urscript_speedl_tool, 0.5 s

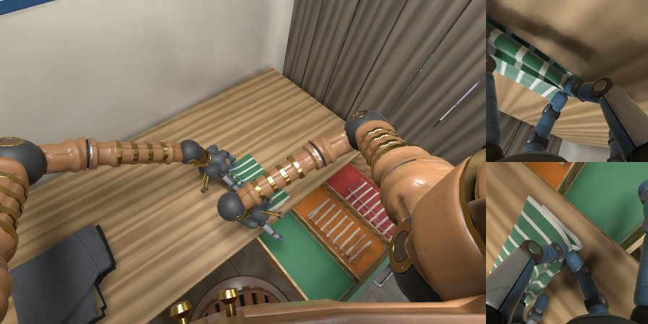R 79 880 345, 39 87 30, -77 49 -40, 2, tips 0 -11 179, 124 0 173, 0 10 178, -125 0 173. L -64 881 532, 39 87 30, -77 49 -40, 3, tips 0 10 178, 134 0 168, 0 -12 177, -125 0 173. Base. Head -15 57. Camera 1739, 0 84 54, 100 0 0

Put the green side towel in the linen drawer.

speedl(in_tool([0.001, 0.003, -0.006, 0.00, 0.00, 0.00]), a=5) # right
rq_move(214) # right
set_thumb([0.000, -0.015, -0.001]) # right
set_index([0.022, 0.000, -0.018]) # right
set_middle([0.000, 0.019, 0.003]) # right
set_ring([-0.024, 0.000, -0.019]) # right
speedl(in_tool([0.002, 0.007, -0.008, 0.00, 0.00, 0.00]), a=5) # left
rq_move(216) # left
set_thumb([0.000, 0.016, 0.001]) # left
set_index([0.010, 0.000, -0.009]) # left
set_middle([0.000, -0.016, 0.003]) # left
set_ring([-0.023, 0.000, -0.019]) # left
set_base([0.000, 0.000, 0.000])
set_head([0.00, 0.00])
